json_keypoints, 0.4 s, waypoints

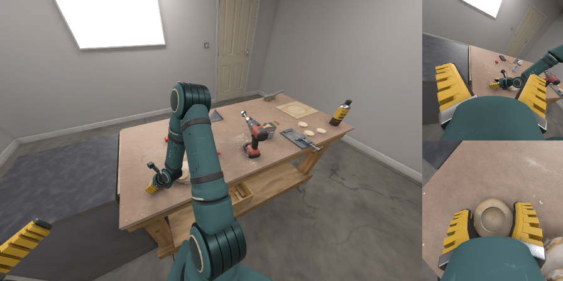R 452 -367 916, 68 0 -73, -1 -100 0, 63. L 435 -39 1240, 47 -88 -7, -85 -47 25, 87. Camera 38 -79 1554, 26 -72 -65, -94 -34 0
{"right": {"points": [370.0, -366.2, 1003.8, 451.8, -325.3, 915.7, 451.2, -408.1, 915.7]}, "left": {"points": [378.9, 66.9, 1247.9, 390.0, -64.0, 1252.8, 480.6, -13.5, 1226.3]}}

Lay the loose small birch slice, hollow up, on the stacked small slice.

{"right": {"points": [370.0, -366.7, 1007.0, 451.7, -328.6, 918.8, 451.1, -406.2, 918.8]}, "left": {"points": [379.3, 66.4, 1247.9, 390.4, -64.4, 1252.8, 481.0, -13.9, 1226.3]}}
